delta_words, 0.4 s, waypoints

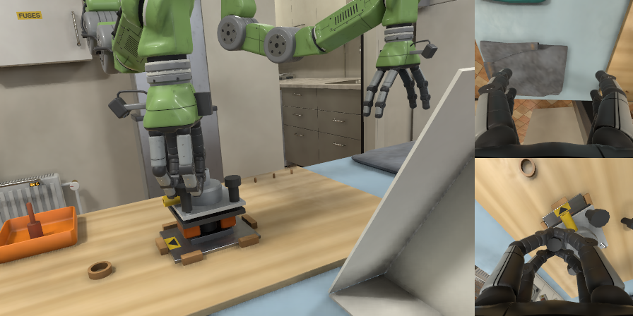R -92 163 485, 0 100 0, 12 0 99, 0, tips 19 -4 145, 18 5 146, -18 6 146, -18 -3 146. L 365 127 836, 0 100 0, -91 0 -41, 126, tips 18 74 147, 18 -74 147, -18 -74 147, -18 74 147. Base. Camera 280, -2 25 97, 100 9 0

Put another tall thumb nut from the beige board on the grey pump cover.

R right 0 cw 53 open 1t500533476i500454460m500455462r500545460 L right 0 tipaway 0 B500500500
